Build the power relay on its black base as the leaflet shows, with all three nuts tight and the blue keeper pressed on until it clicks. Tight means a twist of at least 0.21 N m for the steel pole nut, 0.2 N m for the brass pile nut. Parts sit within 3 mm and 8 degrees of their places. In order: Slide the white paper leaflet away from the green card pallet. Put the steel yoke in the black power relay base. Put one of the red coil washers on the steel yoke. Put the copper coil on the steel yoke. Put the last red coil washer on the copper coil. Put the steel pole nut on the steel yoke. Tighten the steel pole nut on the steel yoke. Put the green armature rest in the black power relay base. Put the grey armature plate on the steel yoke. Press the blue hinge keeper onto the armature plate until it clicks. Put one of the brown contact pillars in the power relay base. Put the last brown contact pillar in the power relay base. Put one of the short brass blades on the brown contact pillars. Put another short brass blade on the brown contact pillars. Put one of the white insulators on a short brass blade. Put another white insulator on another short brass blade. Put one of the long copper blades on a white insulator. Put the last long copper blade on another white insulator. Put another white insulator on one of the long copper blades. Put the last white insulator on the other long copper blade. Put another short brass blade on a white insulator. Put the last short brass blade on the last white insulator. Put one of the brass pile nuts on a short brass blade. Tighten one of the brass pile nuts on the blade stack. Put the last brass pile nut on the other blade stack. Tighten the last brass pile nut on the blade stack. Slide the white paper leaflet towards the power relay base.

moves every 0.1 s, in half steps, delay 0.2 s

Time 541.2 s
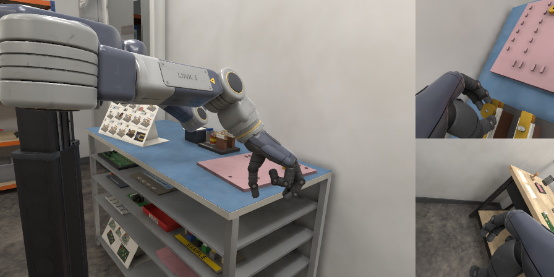C514 R535562388501600500600499497049t515514625i524579626m506578625r490540566l479540560e458501329 L534578605501600500404501526016t517468623i524436625m505438624r491460561l479460555e486547547

L496498498t498482494i498509497m500509496l500500498
Lt497486496i498508498m500507498r499499498l500499498
Lt497489497i498507498m500506498r499499498
Lt498489497l500499499
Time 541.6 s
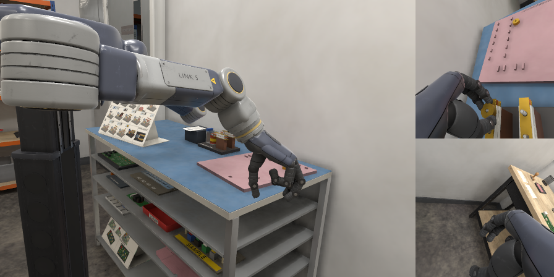C514 R536562388501600500600499497049t515514625i524579626m506578625r490540566l479540560e458501329 L534578605501600499406502534017t516468623i524435625m506437625r491460559l479460553e485545549

L497498499t499490497r500499499l500499499
L497496499t499489497
Lt499486496i499509498m500508497r500498499l500499499
Lt499484495i498510497m500509496
hold
Lt499486495i498509497
L497498499500498500500t500493498i499504499m500504499
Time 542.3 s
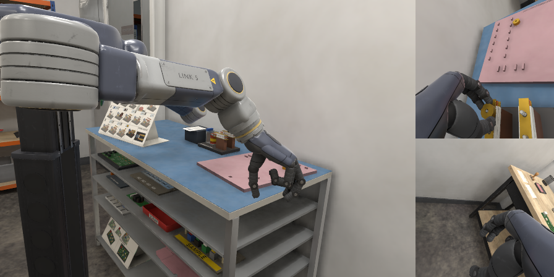C514 R536562388501600500600499497049t515514625i524579626m506578625r490540566l479540560e458501329 L534578605501600499406501534018t515469624i524436625m506436625r490458556l478458551e485546549

L497496499500492500500t501500500i501500500m500499500
L496496498500462500500t500502500i500498500m500498500
L498498497500420500500t500503500i500497500m500497500
L498498497500396500500t500504500i499497500m500497500e519558407
L499498496500388500500t500506500i500495500m500495500r500501502l500502502
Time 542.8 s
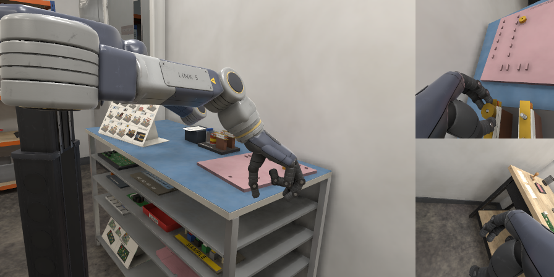C514 R535562388501600499600499497049t515514625i524579626m506578625r490540566l479540560e458501329 L534577605501600500400501502023t515471624i524433626m506434625r490458556l478458551e486552541

L499498496501386502500i500497500r500501504l500501503
L501500497501388502500t500504500r500503505l501502506
L502500499501390502500m501499500r500501506
L500498500501392502500r500500504l500500503
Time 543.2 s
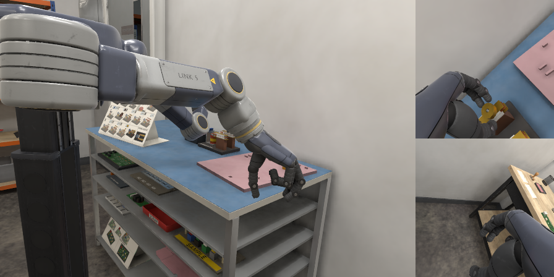C514 R536562388501600500600499497049t515514625i524579626m506578625r490540566l479540560e458501329 L533577604501600500426501433032t515476624i524429626m506429625r490459559l478459553e489561523

L502496499503408501500r500499503l500500502
L502498499503448501500r500500502l500500502
Lr500500502
hold
